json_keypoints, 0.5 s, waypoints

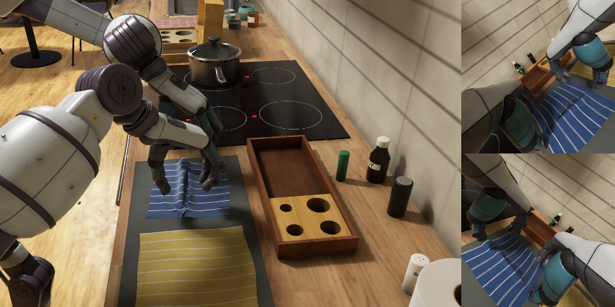R 595 27 983, 0 0 -100, 84 54 0, 59, tips 22 18 153, 30 97 155, 6 97 154. L 553 169 983, 0 0 -100, -100 -4 0, 58, tips 21 -18 153, 30 -97 155, 5 -97 155. Base. Camera 840 -619 1483, -19 82 -53, 97 23 0
{"right": {"points": [595.3, 26.6, 1103.2, 562.3, 5.7, 983.1, 628.7, 47.9, 983.2], "thumb": [21.5, 18.4, 153.0], "index": [30.1, 97.5, 154.6], "middle": [5.6, 97.3, 154.3]}, "left": {"points": [553.5, 168.6, 1103.3, 514.3, 167.2, 983.3, 592.5, 170.3, 983.3], "thumb": [21.1, -18.4, 153.1], "index": [29.8, -97.3, 155.0], "middle": [5.3, -96.9, 154.7]}, "base": [0.0, 0.0, 0.000]}

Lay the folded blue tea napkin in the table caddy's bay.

{"right": {"points": [593.3, 23.3, 1052.0, 560.3, 2.6, 931.9, 626.9, 44.4, 932.2], "thumb": [21.7, 19.2, 153.2], "index": [30.1, 97.7, 154.3], "middle": [5.6, 96.7, 154.2]}, "left": {"points": [552.8, 166.1, 1053.1, 513.8, 164.7, 933.1, 592.0, 167.7, 933.1], "thumb": [21.0, -18.6, 153.0], "index": [29.8, -97.5, 155.0], "middle": [5.3, -97.0, 154.6]}, "base": [-0.2, 0.1, 0.000]}
